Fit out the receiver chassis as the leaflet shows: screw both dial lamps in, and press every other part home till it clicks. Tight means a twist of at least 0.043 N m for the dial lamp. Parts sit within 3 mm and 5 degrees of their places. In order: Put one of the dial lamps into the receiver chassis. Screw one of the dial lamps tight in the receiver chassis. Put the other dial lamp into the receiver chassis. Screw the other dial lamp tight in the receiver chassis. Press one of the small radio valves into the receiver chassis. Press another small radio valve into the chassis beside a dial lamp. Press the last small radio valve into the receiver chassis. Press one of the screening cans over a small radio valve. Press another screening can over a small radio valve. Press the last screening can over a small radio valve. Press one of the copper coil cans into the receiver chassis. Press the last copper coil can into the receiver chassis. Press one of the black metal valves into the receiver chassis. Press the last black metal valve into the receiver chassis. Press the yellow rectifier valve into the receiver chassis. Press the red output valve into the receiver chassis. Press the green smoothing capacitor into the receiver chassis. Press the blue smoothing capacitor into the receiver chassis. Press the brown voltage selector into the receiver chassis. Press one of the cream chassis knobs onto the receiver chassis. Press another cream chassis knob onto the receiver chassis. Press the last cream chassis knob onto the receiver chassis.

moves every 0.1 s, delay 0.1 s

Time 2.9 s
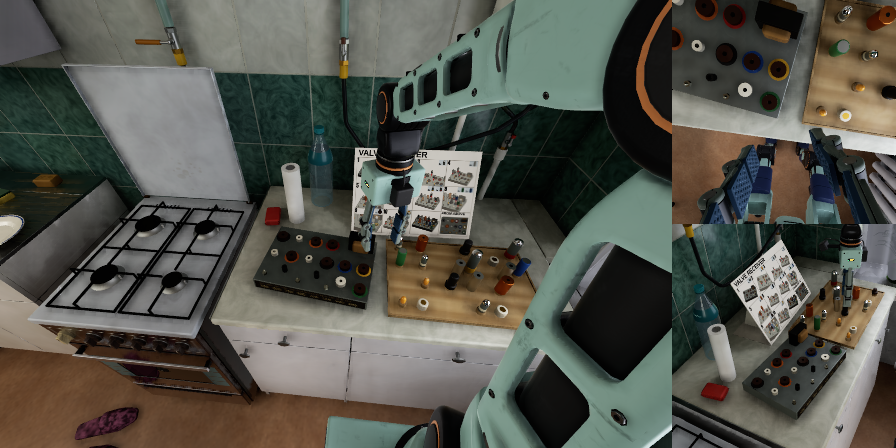C543 R526609353500600499594500534051e539503274

R512523499500481500500
R513524500500481499500
R513523500500482499500
R513523499500482500500
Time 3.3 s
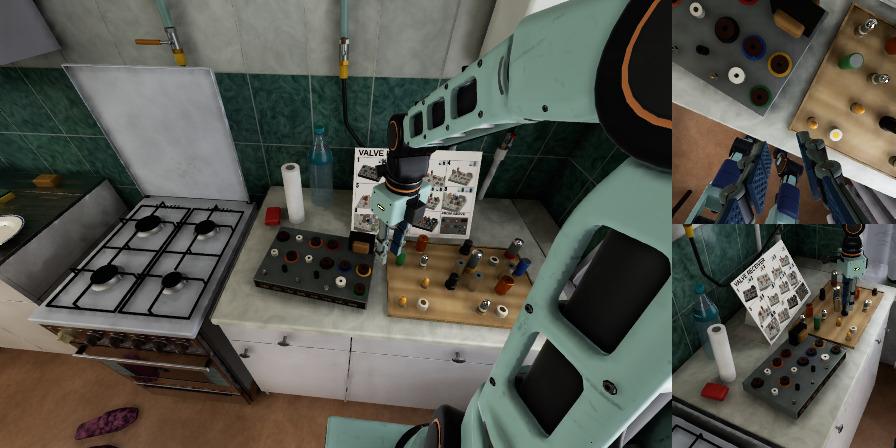C543 R532619353500600500580500559031e542504278

R513523499501482500500
R513523498501481500500
R513523498500481500500
R513523499500482500500
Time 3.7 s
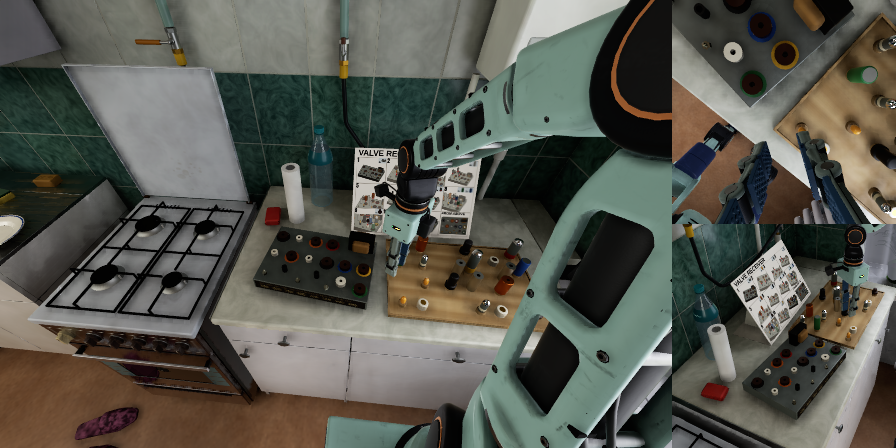C543 R538630352500600500560500580031e546506283

R512523500500482500500
R511523500501481499500
R511524500501481499500
R511524499500482500500
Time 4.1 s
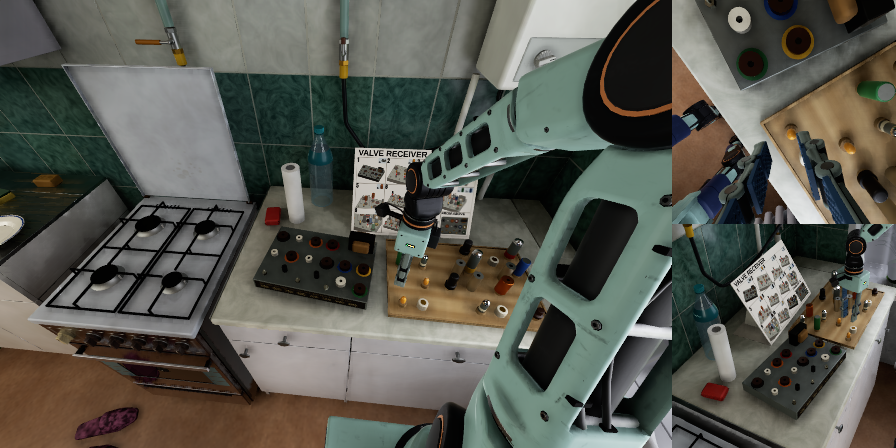C543 R543640352500600500535500594031e551509289

R511524499500482500500
R509525500500481500500
R507524500501482500500
R505519500501485499500
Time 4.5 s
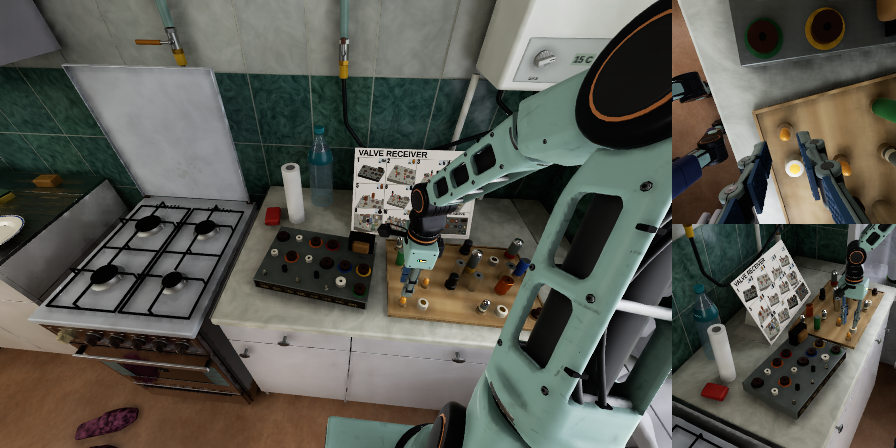C543 R547652352500600500504500600031e558514297

R503513499500489499500
R501507500500494500500
hold
R500500500
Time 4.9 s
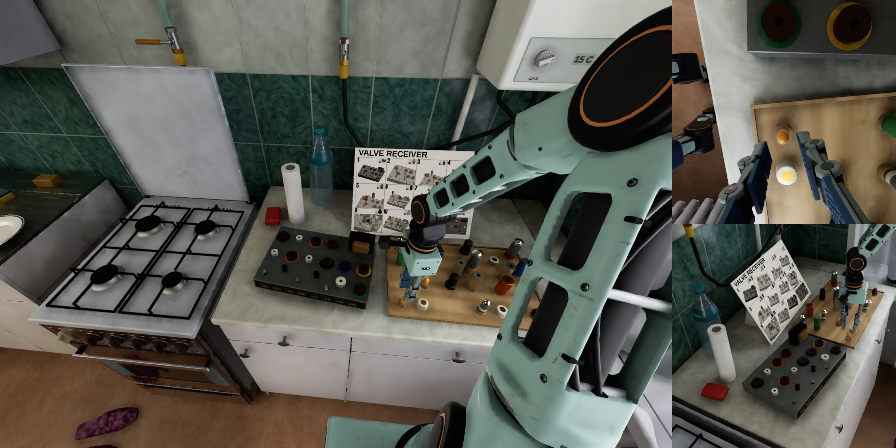C543 R548656352500600500494500600031e560516300

hold
hold
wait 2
R500500499
hold
